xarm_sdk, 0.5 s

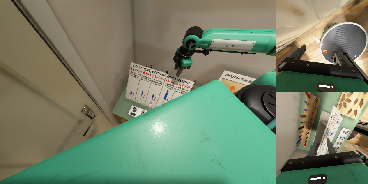R 405 -428 1113, 0 1 -100, -94 35 0, 32. L 130 289 646, 0 0 -100, 0 -100 0, 110. Base. Head -26 60. Camera 112 -30 1625, 45 -22 -87, -43 -90 0
right.set_servo_cartesian([404.9, -427.9, 1112.8, 180.0, 0.6, -110.3])
right.set_gripper_position(250)
left.set_servo_cartesian([130.1, 288.9, 646.4, 180.0, -0.1, 0.0])
left.set_gripper_position(850)
base.move(0.0, 0.0, 0.0)
head.move(-25.8, 60.2)

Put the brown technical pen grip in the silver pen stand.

right.set_servo_cartesian([377.4, -544.0, 1094.7, 179.8, 0.4, -111.2])
base.move(0.1, -0.1, 0.0)
